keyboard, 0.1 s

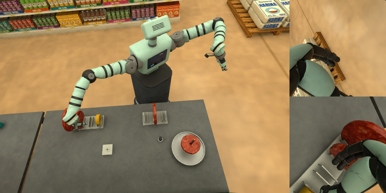R -530 1065 408, 44 88 21, -90 44 5, 39, tips 13 13 104, 20 65 105, 5 65 105. L 514 913 800, 29 80 53, -46 -36 81, 75, tips 13 4 104, 20 -83 106, 5 -83 105. Base. Camera 2051, -6 86 51, 100 6 0

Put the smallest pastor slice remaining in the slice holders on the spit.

R> a20 r3 w17 k2 q1 j2
